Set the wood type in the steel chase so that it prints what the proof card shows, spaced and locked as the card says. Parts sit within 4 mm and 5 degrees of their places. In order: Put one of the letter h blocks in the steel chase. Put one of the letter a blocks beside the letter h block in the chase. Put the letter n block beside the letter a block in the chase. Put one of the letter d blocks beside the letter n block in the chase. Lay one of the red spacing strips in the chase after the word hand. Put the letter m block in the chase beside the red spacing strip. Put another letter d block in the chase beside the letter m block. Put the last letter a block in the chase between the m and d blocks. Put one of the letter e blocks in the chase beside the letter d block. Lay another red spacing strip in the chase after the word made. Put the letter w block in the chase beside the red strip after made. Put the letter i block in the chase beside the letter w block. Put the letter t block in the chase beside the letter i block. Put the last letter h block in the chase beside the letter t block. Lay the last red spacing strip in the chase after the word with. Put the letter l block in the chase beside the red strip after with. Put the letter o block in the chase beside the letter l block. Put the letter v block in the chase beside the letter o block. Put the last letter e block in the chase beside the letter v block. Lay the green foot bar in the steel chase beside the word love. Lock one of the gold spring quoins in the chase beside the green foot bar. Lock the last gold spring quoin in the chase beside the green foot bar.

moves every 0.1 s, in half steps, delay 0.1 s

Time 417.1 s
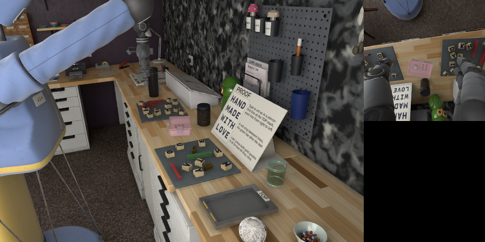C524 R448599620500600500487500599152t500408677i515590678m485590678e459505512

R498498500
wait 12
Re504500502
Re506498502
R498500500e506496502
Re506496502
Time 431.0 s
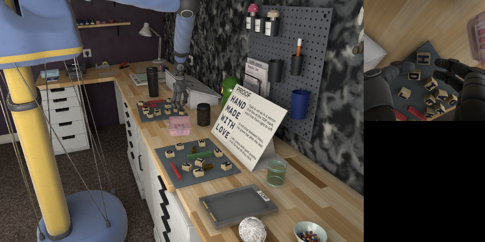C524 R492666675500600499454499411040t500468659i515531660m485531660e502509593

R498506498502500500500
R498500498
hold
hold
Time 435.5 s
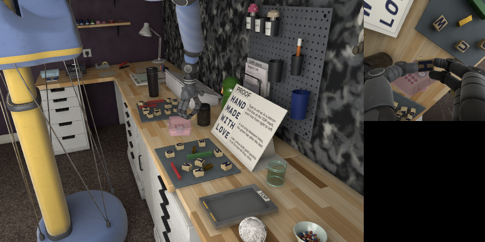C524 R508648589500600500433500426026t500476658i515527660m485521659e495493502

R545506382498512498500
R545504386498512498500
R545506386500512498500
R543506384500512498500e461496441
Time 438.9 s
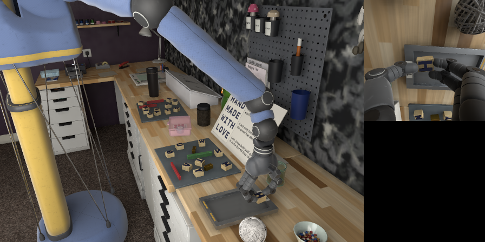C524 R561664453500600500405500468025t500476658i515527660m485521660e476505475

hold
R498498502
hold
hold
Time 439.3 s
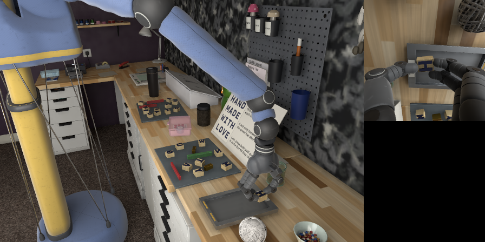C524 R562664454500600500405500468025t500476658i515527660m485521660e477506476

R496496502
hold
Rt500507497i500488494
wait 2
R498492502
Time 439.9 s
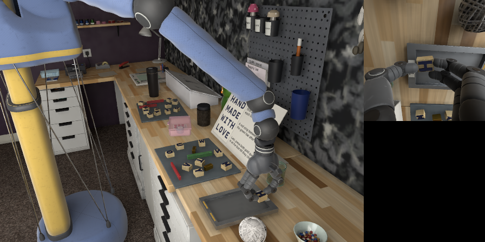C524 R562665454500600500405500468025t500475658i515527660m485521660e477506476

hold
R496494500
hold
R496496500
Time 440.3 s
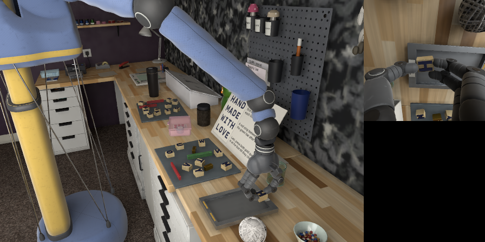C524 R562664454500600500405500468025t500475658i515527660m485520660e477505476

R492498499500506500500
R485504493500514500500
R481510489500518500500
R481514489500520500500
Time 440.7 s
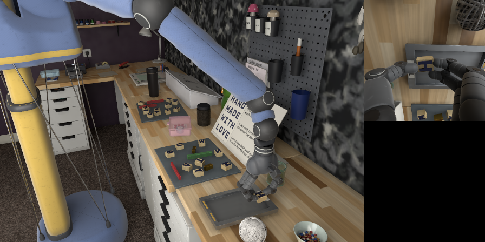C524 R561665453500600500404500473025t500475658i515527660m485520660e476506475

R485514493500516498500
R492512495500508498500
R496510496
R498512498
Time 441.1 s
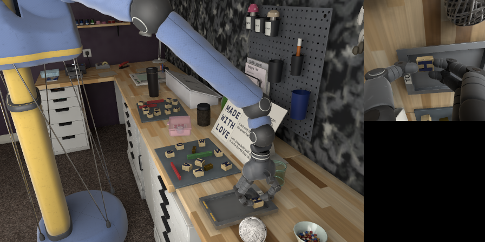C524 R559670451500600500401500484025t500475658i515527660m485520660e475510475

R498512496
R498508498
R500502498t500504499i500494498
Rt500499500i500499500
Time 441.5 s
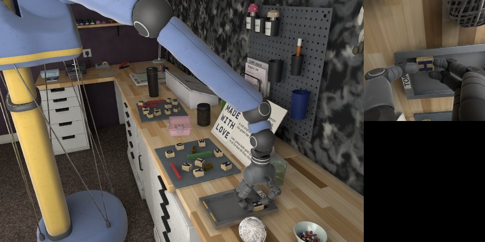C524 R559673451500600500401500484025t500475658i515527660m485520660e475512477

R496496500t500498500i500501500m500502500
Rt500497500i500502500m500503500
Rt500497500i500504500m500505500
R496496500t500491501i500508502m500512500
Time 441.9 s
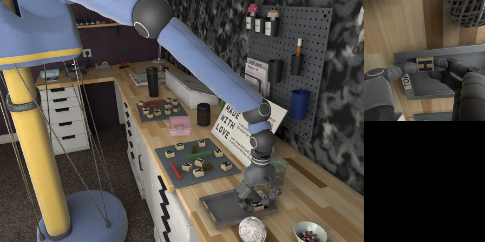C524 R559673450500600500401500484030t500473659i515529660m485522659e475513477

Rt500493500m500513500
Ri500502499m500512500
Rm500505500
Rm500500501
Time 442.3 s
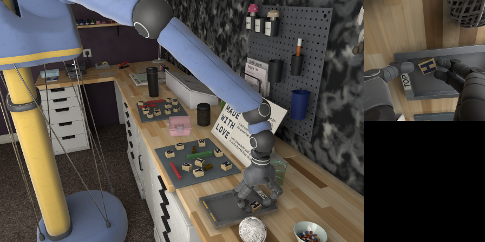C524 R559673450500600500401500484047t500466659i515534661m485536660e475513477

Rm500497500
hold
hold
R496484500
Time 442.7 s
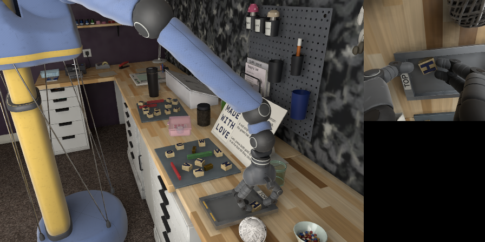C524 R559673450500600500401500484046t500465659i515533660m485534660e475513477

R496474500500496500500
R494474498500478500500
R490482499500454500500t500501500i500499500m500498500
R488492497500438500500e503512508
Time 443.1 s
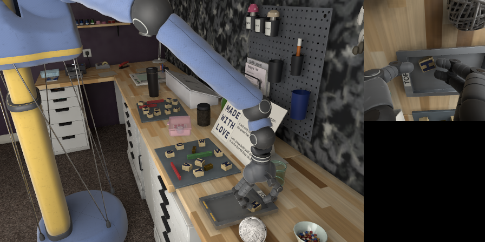C524 R559670450500600500403500476045t500465659i515533660m485534660e475509475

R490496497500436500500t500501500e503518510
R492504499500460500500e509526517
R496508502
R496506502
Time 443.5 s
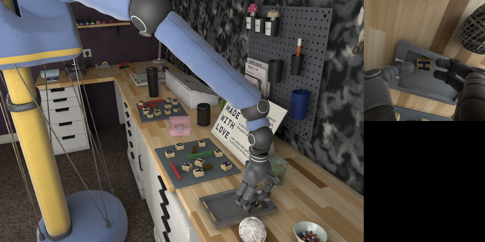C524 R557670449500600500421500439043t500466659i515533660m485532660e474509475

R496500500t500505500i500496500m500496500
R496498500500500500500t500513500i500489500m500488500
Ri500489500
Rt500503500i500497500m500498500
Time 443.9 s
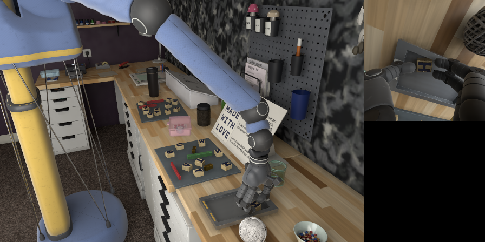C524 R557672449500600500421500439034t500471659i515529660m485528660e474510475

Rt500499498m500499499
Rt500503496i500498498m500497497
Rt500506496i500496497m500495497
Rt500506497i500496498
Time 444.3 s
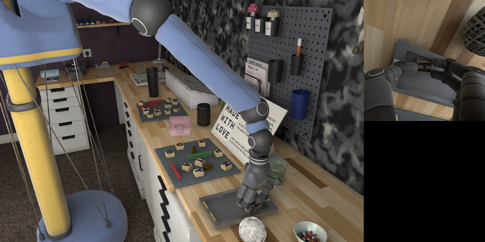C524 R557672449500600500421500439028t500474658i515525659m485525659e475510475

Rt500508497i500494498m500493498
hold
hold
Ri500493498m500492498
hold
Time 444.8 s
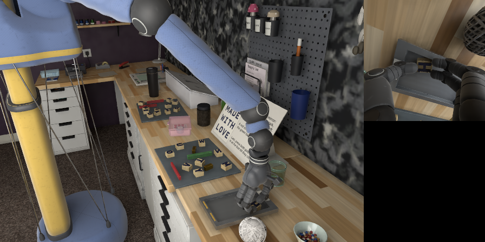C524 R557672449500600500421500439028t500474658i515525660m485525660e475510475

hold
R500492498500508500500
R504490496500516500500
R504490496500528500500
R504492496500536500500
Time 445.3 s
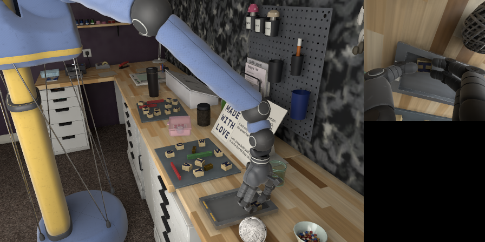C524 R558671449500600500416500446028t500474659i515525660m485524660e475510475

R504496496498534500500
R502498496498528498500
R502496494500516498500
R500496494t500506497i500495498m500495498
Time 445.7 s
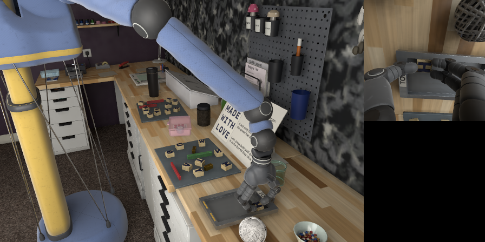C524 R559671448500600500405500467028t500474659i515524660m485524660e474513476

R498496494t500502499i500498499m500498499
Rt500499500i500501500m500501500
Rt500498500i500503500m500502500
Rt500496500i500504500m500504500
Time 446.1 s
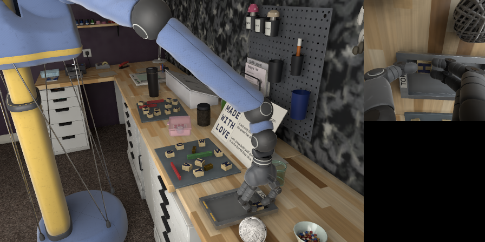C524 R559671447500600500405500468028t500474659i515525660m485525660e474513476

R496494502m500504500
hold
hold
hold
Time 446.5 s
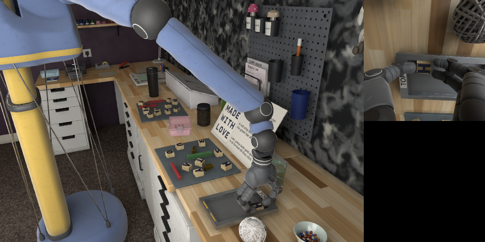C524 R559671447500600500405500468036t500470659i515528660m485529660e474513476

hold
R496478500
R494460504
R488446527
R476444554t500498500i500503500m500502500
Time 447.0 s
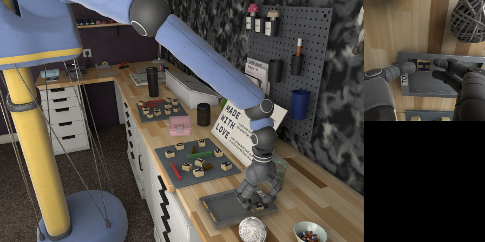C524 R559667448500600500405500468036t500470659i515528660m485529660e473509473

R460458583500502502500
R450478606500504502500t500498500
R449488616502506502500
R447490616504508502500e495490492
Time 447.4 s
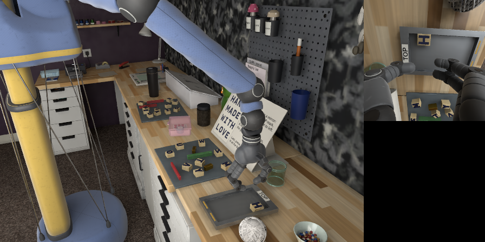C524 R550659468501600499405500470040t500468659i515531660m485531661e466498462

R447490618504508502500e500492498
R447490620504508502500e502500502
R445490621504508502500e509506507
R443490619504508502500e507504508
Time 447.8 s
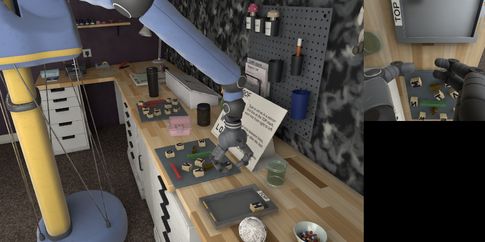C524 R539657494500600502403501476040t500468659i515531660m485531661e465496461

R445492619504508502500e511508513
R447494620504508502500e522508522
R447492622504508502500e524514526
R447488622504508502500e524518528
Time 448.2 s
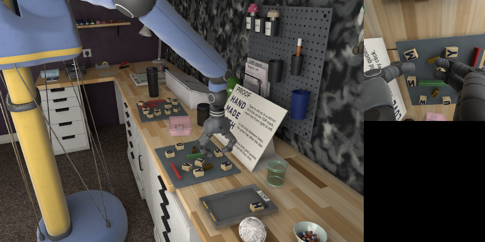C524 R528656521500600504402501482040t500468659i515531660m485531661e468497464

R445490619504508502500e526512530
R447492618504508502500
R447490618502508502500
R445492619502506502500
